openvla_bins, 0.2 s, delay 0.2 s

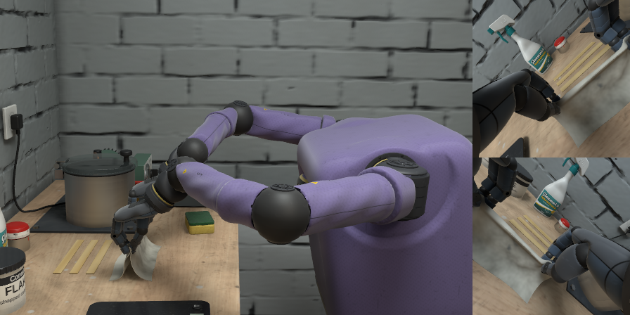R -224 149 1374, -17 97 20, -98 -14 -13, 0, tips 17 28 105, 26 39 106, 7 39 106. L -224 183 1222, -15 96 22, 99 17 -4, 0, tips 17 -32 106, 26 -42 107, 7 -42 107. Camera 517, 1 -98 -22

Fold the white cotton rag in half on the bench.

128 124 127 126 126 139 0 128 128 128 128 128 128 128 128 128 128 125 127 129 125 139 0 128 128 128 128 128 128 128 128 128
